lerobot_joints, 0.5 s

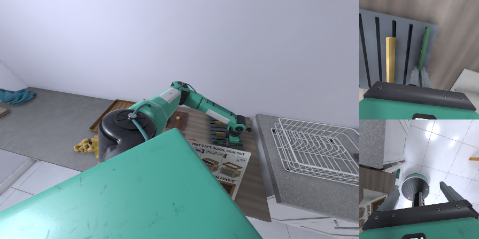R joints 76 73 -78 130 86 -91 76, 429 -332 292, 0 0 -100, -34 -94 0, 110. L joints 65 41 -94 86 72 -69 10, 596 252 37, -1 0 -100, -63 -78 0, 5. Torso joints 822. Base. Head 58 48. Camera 97 66 751, 35 57 -75, 85 -53 0
{"right_j1.pos": 76.2, "right_j2.pos": 73.1, "right_j3.pos": -78.1, "right_j4.pos": 129.6, "right_j5.pos": 86.0, "right_j6.pos": -91.3, "right_j7.pos": 75.8, "right_grip.pos": 100, "left_j1.pos": 65.1, "left_j2.pos": 41.2, "left_j3.pos": -94.2, "left_j4.pos": 86.0, "left_j5.pos": 71.6, "left_j6.pos": -68.8, "left_j7.pos": 10.3, "left_grip.pos": 4, "t1.pos": 822.3, "forward.pos": 0.0, "left.pos": 0.0, "turn_left.pos": 0.0, "pan.pos": 58.0, "tilt.pos": 48.1}

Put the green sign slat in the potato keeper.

{"right_j1.pos": 76.3, "right_j2.pos": 73.2, "right_j3.pos": -78.0, "right_j4.pos": 129.7, "right_j5.pos": 86.1, "right_j6.pos": -91.5, "right_j7.pos": 75.8, "right_grip.pos": 100, "left_j1.pos": 70.1, "left_j2.pos": 45.8, "left_j3.pos": -93.1, "left_j4.pos": 94.1, "left_j5.pos": 74.4, "left_j6.pos": -74.2, "left_j7.pos": 12.1, "left_grip.pos": 0, "t1.pos": 821.0, "forward.pos": 0.0, "left.pos": -0.1, "turn_left.pos": 0.0, "pan.pos": 57.9, "tilt.pos": 48.1}
